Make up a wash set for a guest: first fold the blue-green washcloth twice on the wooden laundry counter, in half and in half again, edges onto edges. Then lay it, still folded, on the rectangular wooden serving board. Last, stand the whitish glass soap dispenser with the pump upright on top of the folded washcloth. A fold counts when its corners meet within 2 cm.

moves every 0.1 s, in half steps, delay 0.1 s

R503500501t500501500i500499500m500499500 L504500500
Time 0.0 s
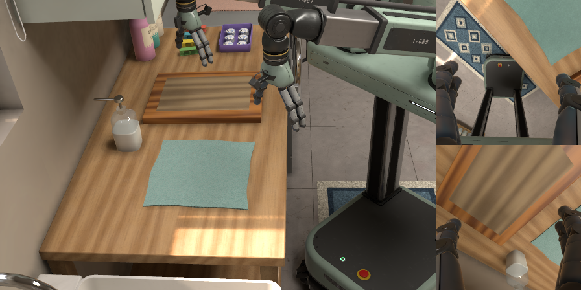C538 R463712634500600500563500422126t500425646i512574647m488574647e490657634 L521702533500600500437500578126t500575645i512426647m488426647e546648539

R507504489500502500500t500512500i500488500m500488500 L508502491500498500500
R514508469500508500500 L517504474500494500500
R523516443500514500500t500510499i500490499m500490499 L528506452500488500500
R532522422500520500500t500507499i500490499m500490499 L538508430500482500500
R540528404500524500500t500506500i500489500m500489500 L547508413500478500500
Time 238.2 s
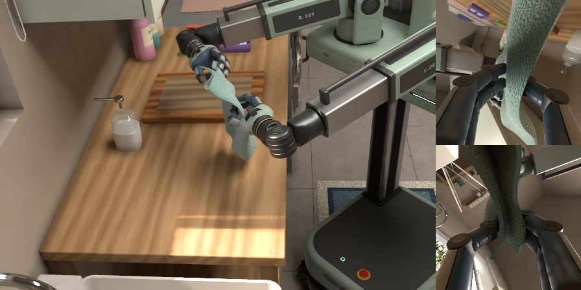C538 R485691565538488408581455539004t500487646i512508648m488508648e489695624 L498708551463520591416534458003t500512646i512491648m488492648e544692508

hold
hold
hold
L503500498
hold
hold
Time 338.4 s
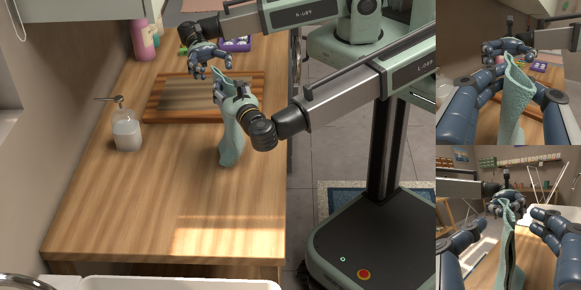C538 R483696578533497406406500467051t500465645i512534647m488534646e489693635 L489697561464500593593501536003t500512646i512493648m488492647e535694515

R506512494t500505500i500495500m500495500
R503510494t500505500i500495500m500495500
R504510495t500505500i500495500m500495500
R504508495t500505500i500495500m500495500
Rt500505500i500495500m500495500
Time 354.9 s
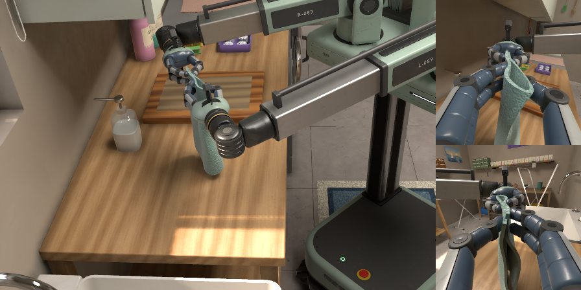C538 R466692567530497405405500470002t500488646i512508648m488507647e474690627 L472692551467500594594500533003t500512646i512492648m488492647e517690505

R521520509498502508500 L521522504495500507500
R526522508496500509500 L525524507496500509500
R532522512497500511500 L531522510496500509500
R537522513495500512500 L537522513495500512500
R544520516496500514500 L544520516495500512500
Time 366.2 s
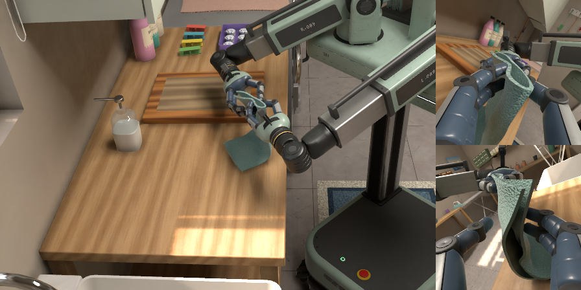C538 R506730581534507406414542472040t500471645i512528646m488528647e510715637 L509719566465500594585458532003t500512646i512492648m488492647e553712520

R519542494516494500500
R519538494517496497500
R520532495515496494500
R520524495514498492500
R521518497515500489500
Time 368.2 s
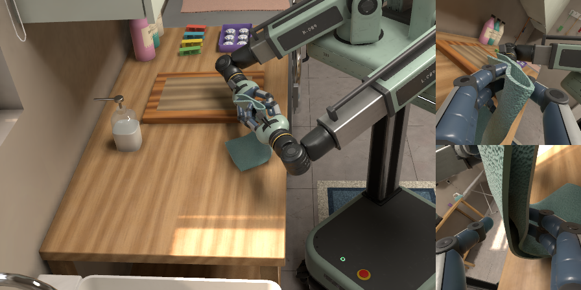C538 R514741580540522411423561481040t500471645i512528646m488528647e513716634 L509722565466500594584454530003t500512646i512492648m488492647e552714519

R509506500519502480500 L494528497504502491500
R509506500520504482500 L494530494502502492500
R508506498520504482500 L493532495502502492500
R508506498520506482500 L493534495503502494500
R505508497521506484500 L491536496501502495500
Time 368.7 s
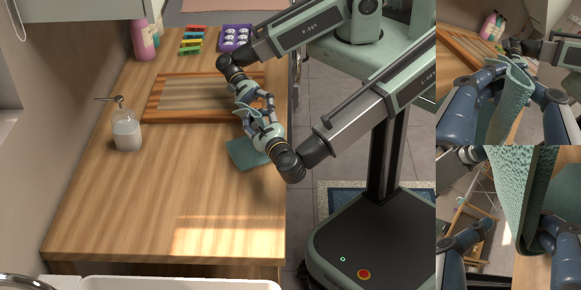C538 R515742580542529414432573492040t500471645i512528646m488528647e514713633 L507728565467500595581448528003t500512646i512492648m488492647e548720517

R505508497521506484500 L490536494501502495500
R505508497519506485500 L490536494
R505508497517506486500 L493532495
R502508496516504488500 L494530497
R502506496515504489500 L495528496500502500500
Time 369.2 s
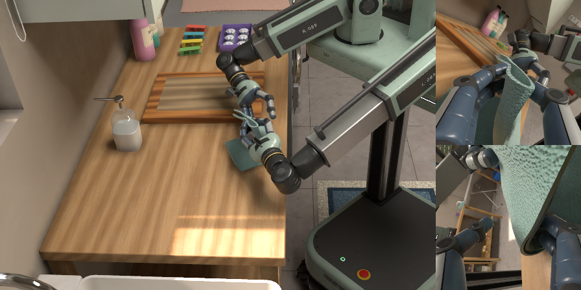C538 R516744579542535416441581505040t500471645i512528646m488528647e515711631 L504735564469500595580446526003t500512646i512492648m488492647e545726516

R502506496513504490500 L495526496
R503508498513504490500 L495524496
R503506498511504491500 L495520496500502500500
L498514497
hold
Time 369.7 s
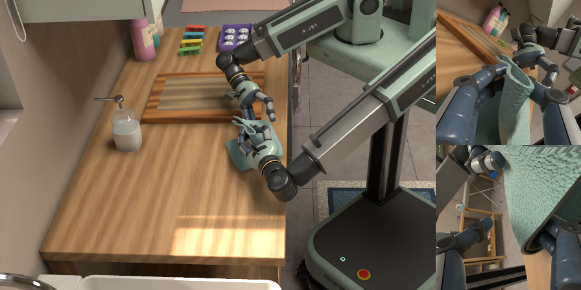C538 R516745579542540419448584514040t500471645i512528646m488528647e515710630 L503740563470500595580445525003t500512646i512492648m488492647e543730515

hold
hold
R497502506507502501500
R491502512513504502500
R485502518514506501500
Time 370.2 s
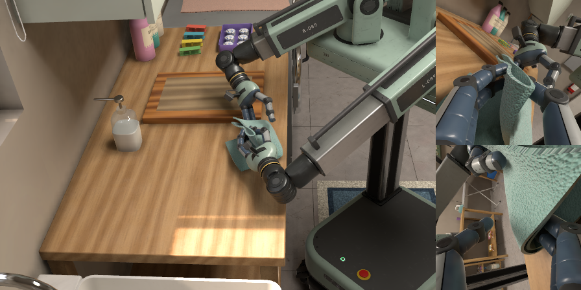C538 R515746580541544420448583519040t500471645i512528646m488528647e514709630 L502741563470500595580445525003t500512646i512493648m488492647e542730515

R482500522514506501500
R479498524510506501500
R475494526508506502500
R473492525505506501500
R467492523501506502500
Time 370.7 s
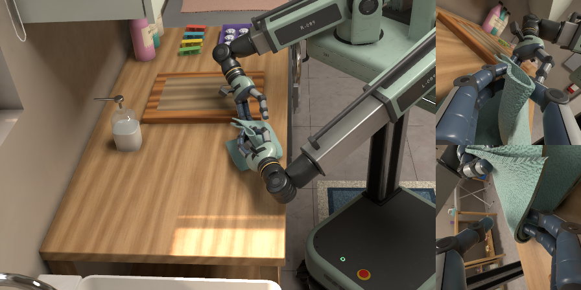C538 R509745585537550421449581527040t500471645i512528646m488528647e512706633 L502741563470500595580445525003t500512646i512493648m488492647e542730515

R464492521497506502500
R458494519492506502500
R456494516485508502500
R457496513480508502500
R465496506478508501500
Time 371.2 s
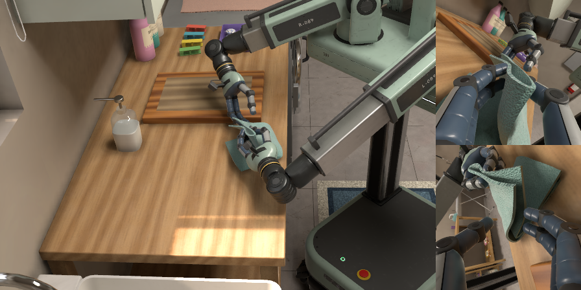C538 R500743589533543416449583522040t500471645i512528646m488528647e506707638 L502741563470500595580445525003t500512646i512493648m488492647e542730515

R470498503477506504500
R476498502477506504500
R480500502479506503500
R489500501485504502500
hold
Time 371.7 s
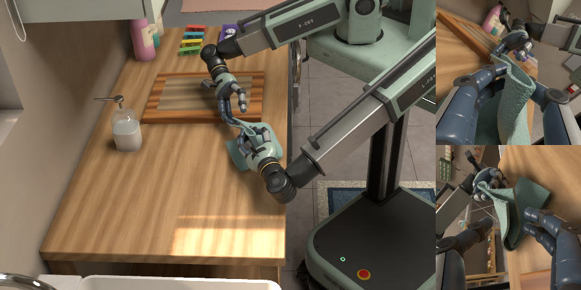C538 R495742589529531409448585513040t500471645i512528646m488528647e502713642 L502741563470500595580445525003t500512646i512493648m488492647e543730515

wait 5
R503500498
hold
hold
R500504491495500503500
R498508480490500506500
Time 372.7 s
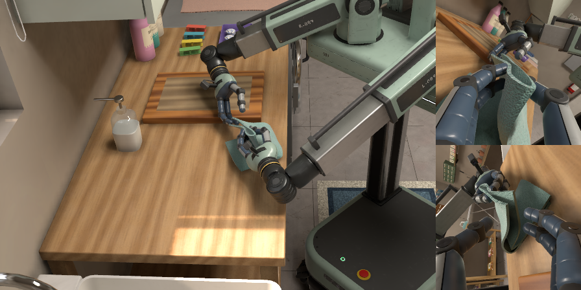C538 R495742588528530409448585511040t500471645i512528646m488528647e502714642 L502741563470500595580445525003t500512646i512493648m488492647e543730515

R499510473487500505500
R502510471487500505500
R506508471487500505500
R508508470488500507500
R512506468488502507500
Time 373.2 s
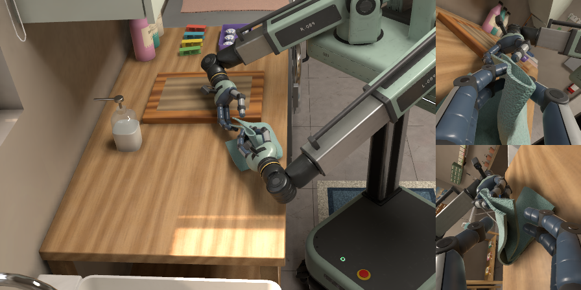C538 R495744582528522406444583503040t500471645i512528646m488528647e502719638 L502741563470500595580445525003t500512646i512493648m488492647e542730515

R513504470490502506500
R510502478491502505500
hold
hold
R503502498500500500500
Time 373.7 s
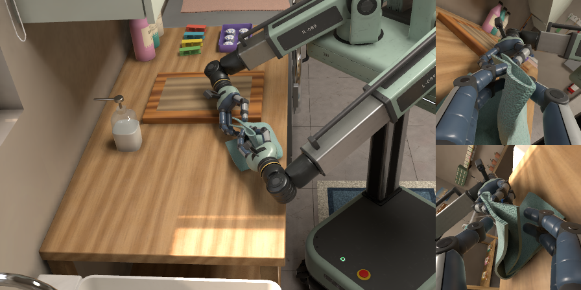C538 R496744578526518405442581499040t500471645i512528646m488528647e504722636 L502741563470500595580445525003t500512646i512493648m488492647e542730515

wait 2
R505500501t500505500i500495500m500495500
R508498502
R508496502t500505500i500495500m500495500
R508496502t500505500i500495500m500495500
Rt500505500i500495500m500495500
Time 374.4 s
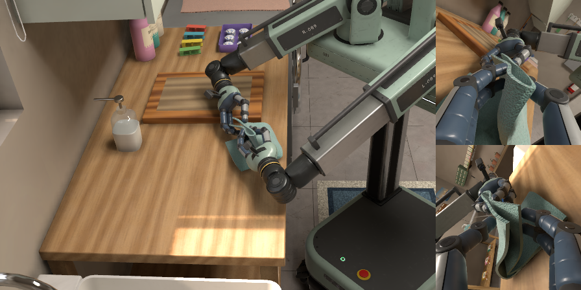C538 R497744578526518405442582499030t500476645i512523646m488523647e505721636 L502741563470500595580445525003t500512646i512493648m488492647e542730515

R505498501t500505500i500495500m500495500
Rt500505500i500495500m500495500
R504500500t500505500i500495500m500495500
Rt500505500i500495500m500495500
Rt500505500i500495500m500495500
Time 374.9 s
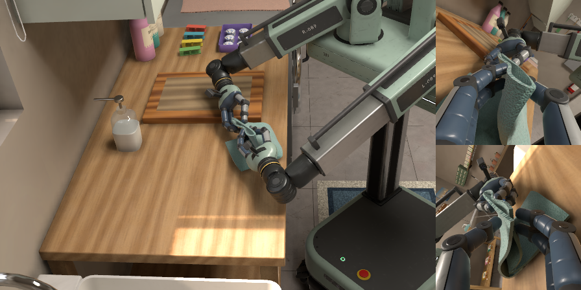C538 R497744579526518405442582499013t500485645i512515647m488515647e505721636 L502741563470500595580445525003t500512646i512493648m488492647e542730515

Rt500505500i500495500m500495500
Rt500505500i500495500m500495500
Rt500505500i500495500m500495500
Rt500506500i500495500m500494500
Rt500502499i500494500m500493499
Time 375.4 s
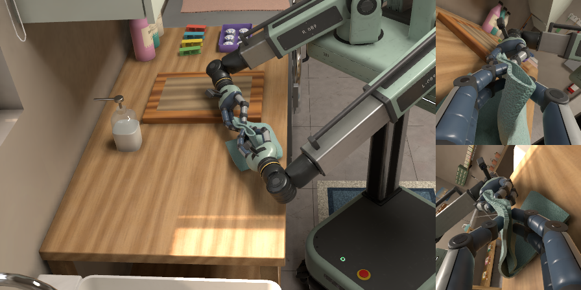C538 R497744579526518405442582499005t500488647i512510648m488511648e505721636 L502741563470500595580445525003t500512646i512492648m488492647e542730515

Ri500493499m500491498
Ri500492499m500496498
Ri500492498
Rt500508497i500496498m500494498
Rt500511496i500495497m500491497
Rt500514495i500493496m500489496
Ri500492496
hold
Lt500490496i500508496m500507497
Lt500498498i500499498m500499499
Lt500507499i500490498m500490499
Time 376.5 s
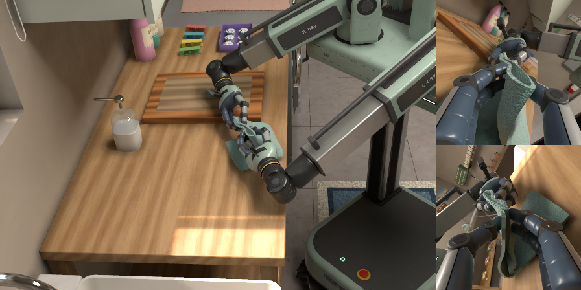C538 R497744579526518405442582499004t500487647i512506647m488509648e505721636 L502741563470500595580445525003t500512646i512492648m488492647e542730515

Lt500510500i500488499m500488500
Lt500510500i500488500m500489500
Lt500505500i500494500m500494500
Li500498500m500498500
hold
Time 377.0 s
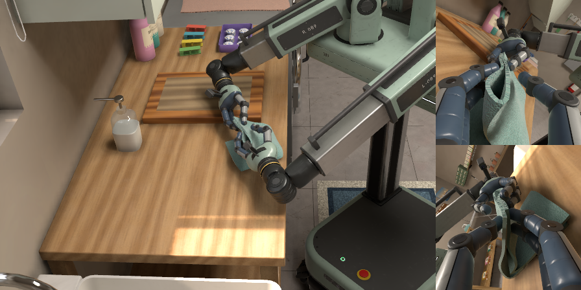C538 R497744579526518405442582499004t500487647i512507647m488509648e505721636 L502741563470500595580445525027t500522645i512479647m488479647e542730515

hold
L503502498501500497500
L506502494501498493500
L508502491500496488500
L514500488502494483500
L516500484503492477500
L519500480503490473500
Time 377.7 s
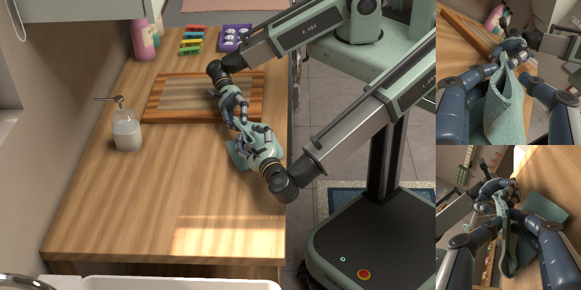C538 R497744579526518405442582499004t500487647i512507647m488509648e505721636 L504741561468502595575439526027t500522645i512479647m488479647e545729514

L519500477503488468500
L519500477503490468500
L518500478502490471500
L515500482502492476500
L511498487502494483500
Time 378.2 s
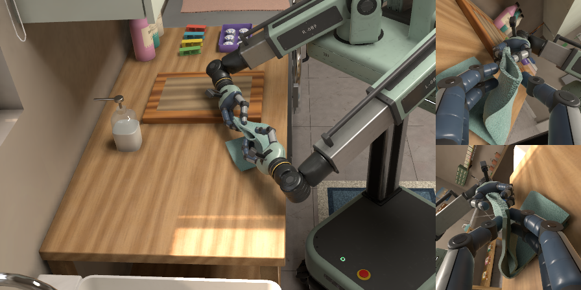C538 R497744579526518405442582499004t500487647i512507647m488509648e505721636 L507741557462507592558424530027t500522645i512479647m488479647e552726512

L509500492500496488500
hold
hold
L502500499
hold
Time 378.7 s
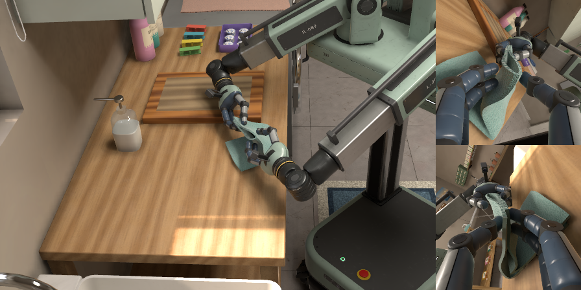C538 R497744579526518405442582499004t500487647i512507647m488509648e505721636 L508741555460510591552420531027t500522645i512479647m488479647e553725512

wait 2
L503506501498500513500t500495500i500505500m500506500
L502512503495502524500
L500516504492502530500t500495500i500505500m500506500
L500516504492502530500t500495500i500505500m500506500
L502512503493502525500t500495500i500505500m500506500
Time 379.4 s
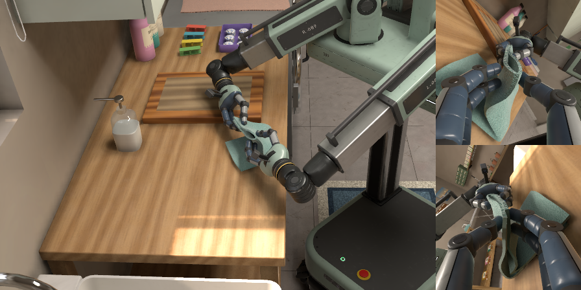C538 R497744579526518405442582499004t500487647i512507647m488509648e505721636 L507742556460508591561428533016t500517645i512484647m488485647e553728512

L502508503495502519500t500495500i500505500m500506500
Lt500495500i500505500m500506500
L503504501t500495500i500505500m500506500
Lt500494500i500506500m500507499
Lt500495499i500507499m500508498
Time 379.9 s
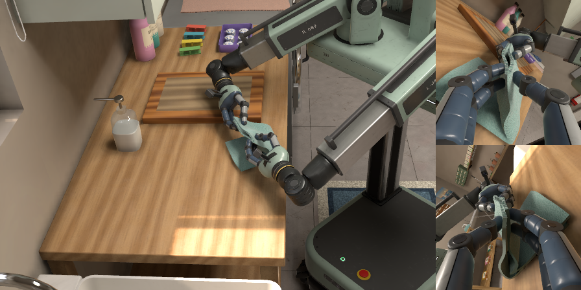C538 R497744579526518405442582499004t500487647i512507647m488509648e505721636 L507744556460506591569436534006t500512647i512489648m488490648e552729512

Lt500498499i500508499m500509499
Li500509498m500504498
Lt500497498i500509498
Lt500491497i500505498m500507497
Lt500488495i500507496m500510496
Lt500485494i500509495m500513495
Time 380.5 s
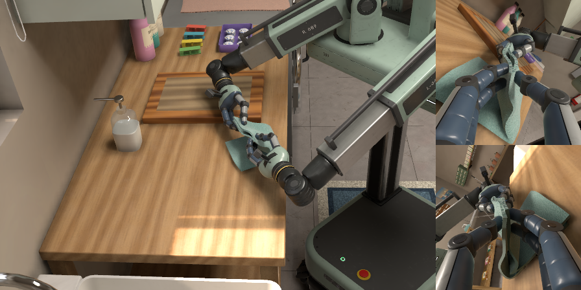C538 R497744579526518405442582499004t500487647i512507647m488509648e505721636 L507744556460506591569436534004t500514647i512493648m488492648e552729512

hold
Li500509496
hold
R502500499502502496500 L501500497499498494500
R501500497509504492500 L497500495496496484500
R498502497516508488500 L493500492494492473500
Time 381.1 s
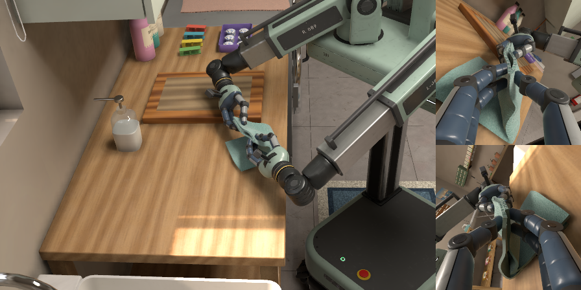C538 R497744579526519405444583501004t500487647i512507647m488509648e505720636 L507744556460508591566434535003t500513647i512493648m488493648e553728512

R497504495520510486500 L490502490492490466500
R494506494523512487500 L488506486489490460500
R493508492524512486500 L485508486488490459500
R493510492523512484500 L485510486488490459500m500511495
R493512492523512484500 L485512486490488458500
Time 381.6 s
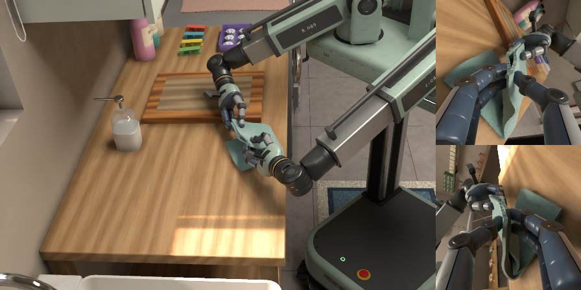C538 R495745577521531407453586519004t500487647i512507647m488509648e507715634 L504745553458526587543422545003t500513647i512493648m488493648e551720512

R494514494523512484500 L486514487490488458500
R494516494524514486500 L486514487491488459500
R494518494523514484500 L489516488489490460500
R497518495523514484500 L490516490488490459500
R498518497523512484500 L492516491489490460500
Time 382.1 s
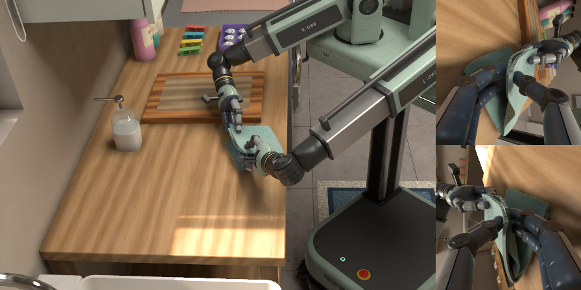C538 R494749576517544412466586537003t500487647i512507647m488509648e508712631 L500749551462545581515417553003t500513647i512493648m488493648e546714513

R498516497521510488500 L493516492491490464500
R499512498516508491500 L496514493493492472500
R500510500510506494500 L498508497495496482500
R503506501507504496500 L501506497497498490500
hold
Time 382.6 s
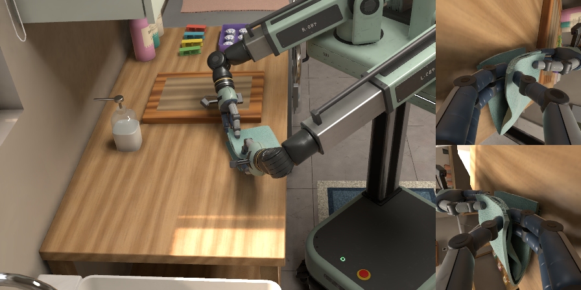C538 R493751576516553416474584548003t500487647i512507647m488509648e508710628 L499751550468555577496418557003t500513647i512493648m488493648e541711514

hold
hold
R500500500 L502498496t500487495i500509496
R497498499t500507496i500497497m500494496 L500498496500500500500t500492496i500504497m500506496
R498496497t500498498i500506499m500504498 L499496498t500501498i500494498m500495498
R501494497t500492499i500512500m500510499 L500496500t500507499i500488499m500489499
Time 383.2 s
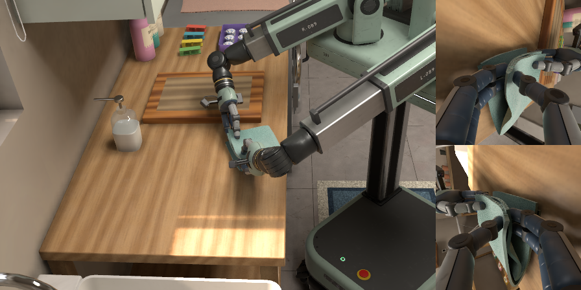C538 R493751575515553417475583549004t500487646i512508647m488509648e508709628 L499751550469556577495418558004t500513646i512492648m488492648e541710514

R503494498t500492499i500512499m500511499 L502494503t500508499i500488499m500488499
R505494497i500509500m500510500 L505494504t500507500
R503494498i500504500m500508500 L504494502t500503500i500496500m500496500
R503494501t500499500 L504494500i500499500
R500494504 L506494494
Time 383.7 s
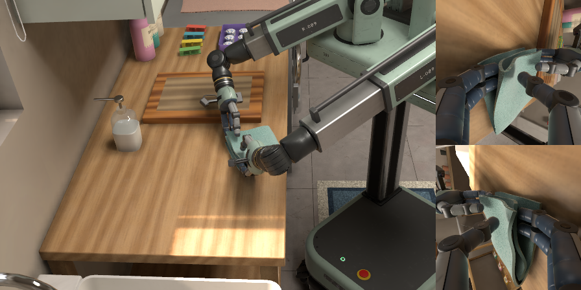C538 R493750575515553417475583549025t500479645i512520647m488521646e508708628 L499750550469556577495418558025t500521645i512480646m488480647e541709515

R497496511 L507496489
R494498517m500499500 L511496482
R492498523m500497500 L514498476
R493498527 L515498470
R492494530 L514496469
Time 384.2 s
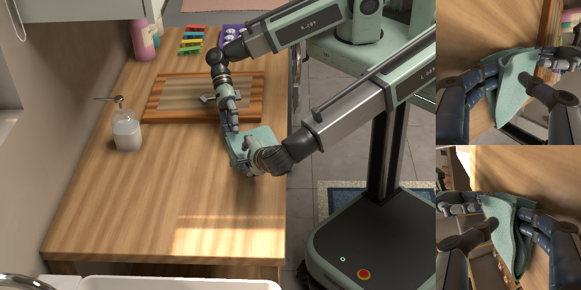C538 R491749578515553417475583549025t500479645i512520647m488522646e507708630 L500749547469556577495418558025t500522645i512480646m488480647e542708511

R490488531 L514488469
R490480531 L515478470
R492472526 L513470474
R493466520 L511468480
R498470513 L510472485
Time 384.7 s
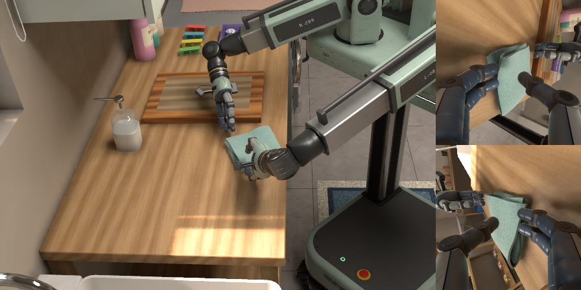C538 R489745584515553417475583549025t500479645i512520647m488521646e505704635 L503745541469556577495418558025t500522645i512480646m488480647e544705507

R499478510 L507480489
L504488495
hold
hold
hold
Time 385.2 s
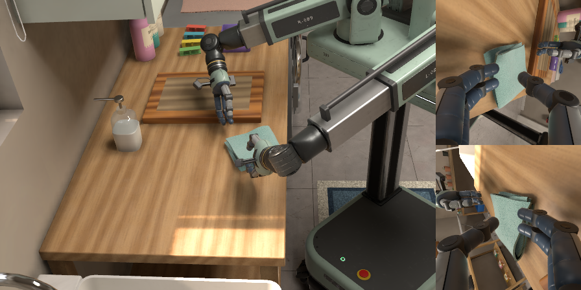C538 R488742586515553417475583549025t500479645i512520647m488521646e505702636 L503742540469556577495418558025t500522645i512480646m488480647e545702506

R503496498506496503500t500493500i500507500m500506500 L499500514500500496500
R503492498511490507500t500482500i500518500m500518500 L495500528501498493500
R504486495519486512500t500474500i500526500m500526500 L491500537500498488500
R506484494524482514500m500521500 L491502537499498489500
R510482490528480516500 L490504535499500489500
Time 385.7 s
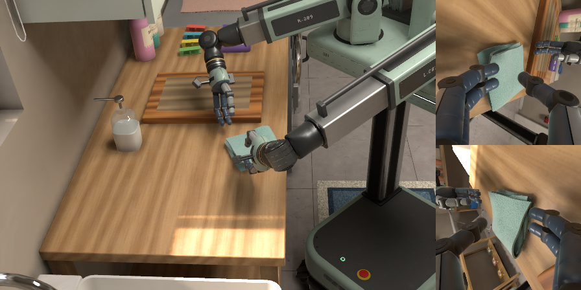C538 R489740585518563425465576555074t500453645i512545647m488545647e504697633 L502742546472558576490419558025t500522645i512480646m488480647e542701510

R513482486528480516500 L491508533498500492500
R516482484526480517500 L493512527498500492500
R520486482526480517500i500501500 L496516521
R524490477528480516500 L498518513498500497500
R526494473528478516500 L501520506
